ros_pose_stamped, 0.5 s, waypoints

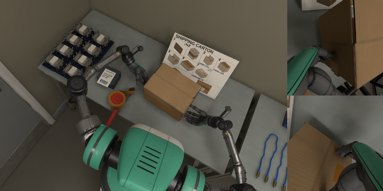R 483 -105 966, 16 99 -7, 4 -8 -100, 96, tips 15 -10 122, 21 106 124, 3 106 125, -13 107 121, -28 104 102. L 489 203 1005, -71 -64 -30, -61 33 72, 96, tips 15 13 123, 21 -108 123, 4 -106 125, -12 -107 121, -28 -104 102. Base. Camera -80 20 2122, 41 12 -91, 44 -90 8
right_pose: {position: {x: 0.4826, y: -0.1051, z: 0.9657}, orientation: {x: -0.731, y: 0.037, z: -0.073, w: 0.678}}
right_gripper: {position: 0.0960}
right_thumb: {thumb_x: 0.0150, thumb_y: -0.0100, thumb_z: 0.1225}
right_index: {index_x: 0.0209, index_y: 0.1057, index_z: 0.1242}
right_middle: {middle_x: 0.0035, middle_y: 0.1065, middle_z: 0.1249}
right_ring: {ring_x: -0.0125, ring_y: 0.1066, ring_z: 0.1215}
right_little: {little_x: -0.0280, little_y: 0.1043, little_z: 0.1018}
left_pose: {position: {x: 0.4888, y: 0.2031, z: 1.0047}, orientation: {x: 0.577, y: -0.563, z: -0.037, w: 0.591}}
left_gripper: {position: 0.0960}
left_thumb: {thumb_x: 0.0151, thumb_y: 0.0125, thumb_z: 0.1229}
left_index: {index_x: 0.0211, index_y: -0.1081, index_z: 0.1231}
left_middle: {middle_x: 0.0041, middle_y: -0.1063, middle_z: 0.1255}
left_ring: {ring_x: -0.0125, ring_y: -0.1068, ring_z: 0.1215}
left_little: {little_x: -0.0278, little_y: -0.1043, little_z: 0.1022}
base: {forward: 0.0000, left: 0.0000, turn_left: 0.000}

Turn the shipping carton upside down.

right_pose: {position: {x: 0.4801, y: -0.0993, z: 0.9584}, orientation: {x: -0.718, y: -0.080, z: -0.192, w: 0.664}}
right_gripper: {position: 0.0859}
right_thumb: {thumb_x: 0.0146, thumb_y: -0.0073, thumb_z: 0.1229}
right_middle: {middle_x: 0.0039, middle_y: 0.0955, middle_z: 0.1267}
right_ring: {ring_x: -0.0125, ring_y: 0.1064, ring_z: 0.1215}
left_pose: {position: {x: 0.4838, y: 0.1966, z: 0.9948}, orientation: {x: 0.562, y: -0.570, z: -0.041, w: 0.597}}
left_thumb: {thumb_x: 0.0155, thumb_y: 0.0133, thumb_z: 0.1225}
left_index: {index_x: 0.0280, index_y: -0.1107, index_z: 0.1221}
left_middle: {middle_x: 0.0042, middle_y: -0.1055, middle_z: 0.1251}
left_ring: {ring_x: -0.0124, ring_y: -0.1059, ring_z: 0.1215}
left_little: {little_x: -0.0283, little_y: -0.1037, little_z: 0.1024}
base: {forward: 0.0001, left: 0.0000, turn_left: 0.000}
